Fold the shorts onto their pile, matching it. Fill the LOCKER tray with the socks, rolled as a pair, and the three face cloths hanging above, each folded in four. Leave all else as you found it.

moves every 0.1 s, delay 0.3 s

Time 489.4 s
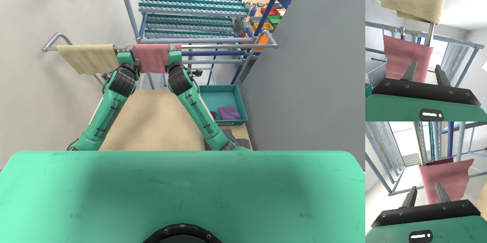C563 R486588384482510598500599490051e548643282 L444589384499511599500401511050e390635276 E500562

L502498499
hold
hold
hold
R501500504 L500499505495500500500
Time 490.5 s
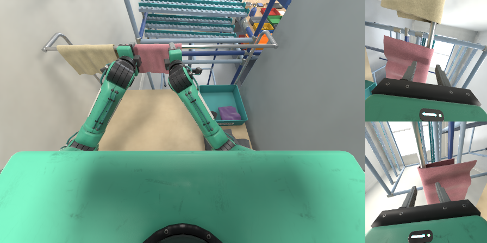C563 R486589388481510598500599490051e548642283 L444588389499523597499403523050e391631284 E500562

R501500513e501494510 L502503513
R501500508 L502502507
L501500501
hold
hold
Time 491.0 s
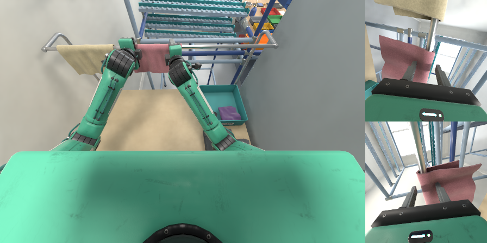C563 R486589396481510598500599490050e548639288 L444590396499529596499404529050e393628290 E500562

hold
hold
hold
hold
hold
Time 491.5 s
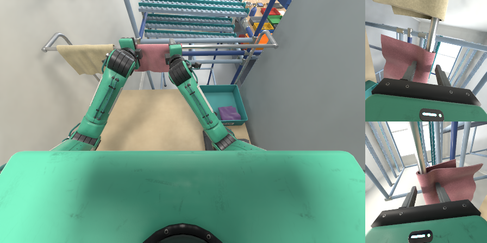C563 R486590397481510598500599490051e548639288 L444590397499529596499404529050e393628290 E500562

R501499498500500500480 L501499499500500500480
L501499499
R501499499
hold
hold
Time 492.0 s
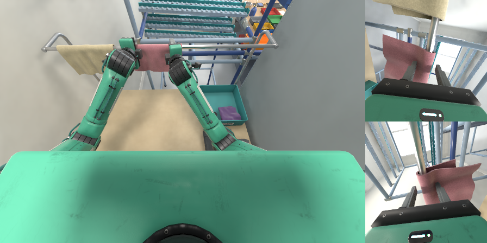C563 R486590397481510598500599490051e548639288 L444590397499529596499404529050e393628290 E500562

hold
hold
hold
R502498498 L502498498
hold
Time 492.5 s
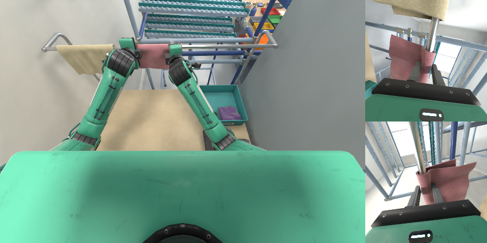C563 R486590397481510598500599490031e548639288 L444590397499530596499404530030e393628290 E500562

hold
hold
hold
hold
hold
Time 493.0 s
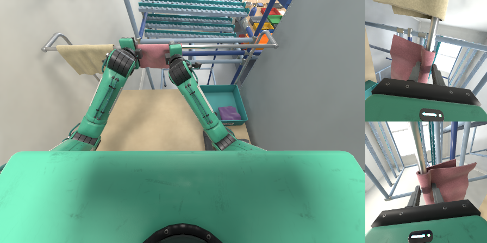C563 R486589397481510598500599490031e548639288 L444590397499530596499404530030e393628290 E500562

R501499498500500501497 L501499498501500500497
hold
R501498499500500500497 L501499498500500501497
hold
R501498499501500500497 L502498499500500500497
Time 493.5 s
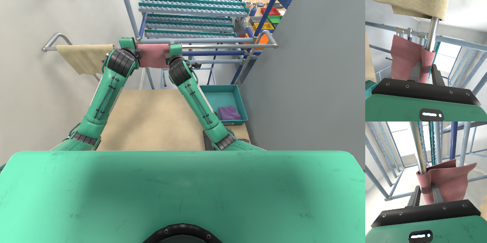C563 R486590397481510598500599490028e548639288 L444590397499529596499404529027e393628289 E500562

hold
R501498498500500500497 L501498499501500500497
hold
hold
L501498499500500500500
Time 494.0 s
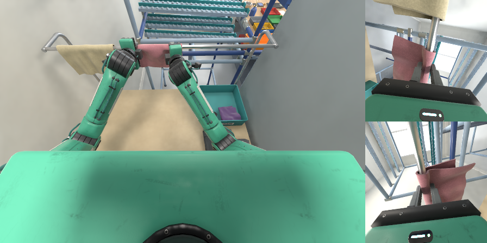C563 R486590397482510598500599490023e548639288 L444590397499530596500404530023e393628289 E500562

hold
hold
hold
hold
R501497498
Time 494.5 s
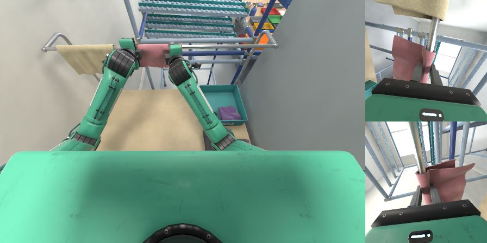C563 R486590397482511598500599489022e547639288 L444590396499529596500404529022e393628289 E500562

hold
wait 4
R501496497 L501497498
L501497497
R501496496 L501497496
R502496495
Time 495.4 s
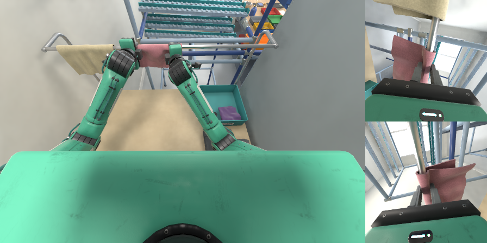C563 R486590397482511598500599489022e547639288 L444590396499529596500404529022e393628289 E500562

R502496494 L502497495
L502496495
R501496495 L502496495
R501496495 L502496495
R502496494 L502496495
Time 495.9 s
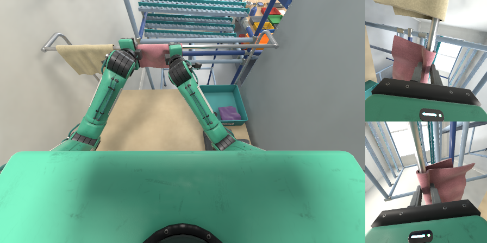C563 R486590395482511598500599489022e547639287 L444590395499529596500404529022e393628288 E500562

L501496495
R502496495
L502497496501500500497
R501498497501500500497 L502497497
L502498498500500500497
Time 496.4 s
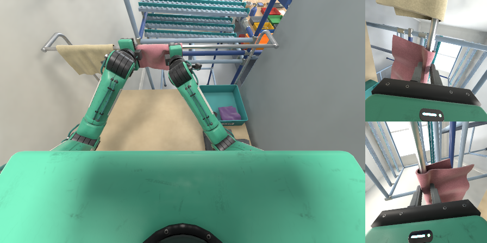C563 R486589394481511598500599489022e547640286 L444589394499530596500404530021e392628288 E500562

R502501499501500500497 L501499499
R502501499 L501499499500500500497
R502500498500500500497 L501499498
R501500497 L501498497501500500497
R501500497500500500497 L501498497
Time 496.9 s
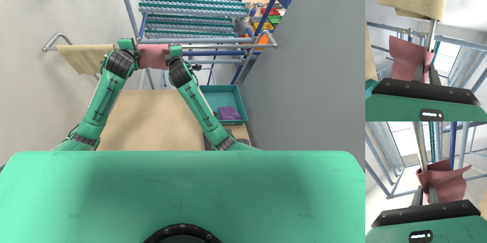C563 R486588393481510598500599490017e547640286 L444589394499530596500404530017e392628289 E500562

R501499497 L501498497500500500497
R502499497500500500497
R502499497 L502499498500500501497
R501499497 L502499497
R501499497 L501498498500500500497
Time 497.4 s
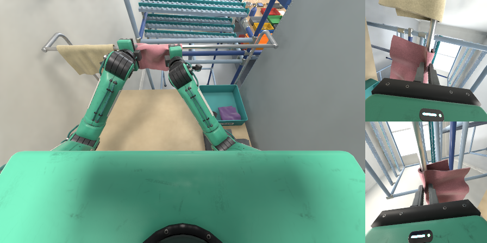C563 R486589392481510598500599490014e547640286 L444588392499529596499404529012e392629288 E500562

hold
L501499499
hold
hold
hold
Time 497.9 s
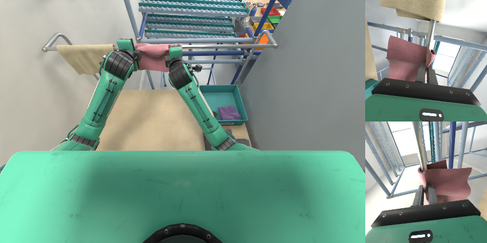C563 R486588391481510598500599490013e547641285 L444588392499529596499404529006e392629288 E500562

hold
R501500499
hold
hold
hold
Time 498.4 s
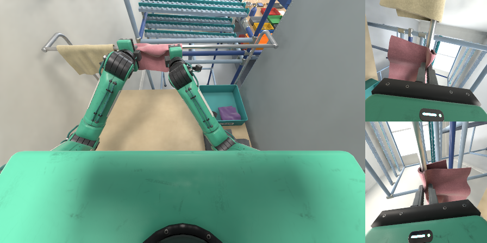C563 R486589391481510598500599490013e547641285 L444588392499529596500404529006e392629288 E500562

hold
hold
hold
hold
hold
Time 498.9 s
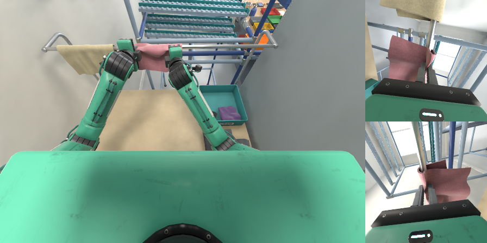C563 R486589391481510598500599490013e547641285 L444588392499529596500404529006e392629288 E500562

hold
hold
hold
hold
hold
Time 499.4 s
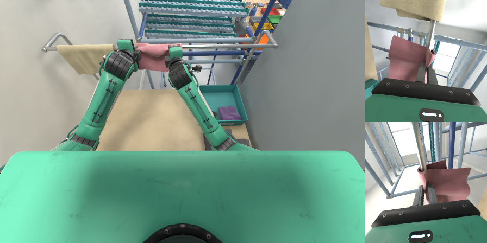C563 R486589391481510598500599490013e547641285 L444588392499529596500404529006e392629288 E500562

hold
hold
hold
R502499499500500500495 L501499499500500500492
Re503499503
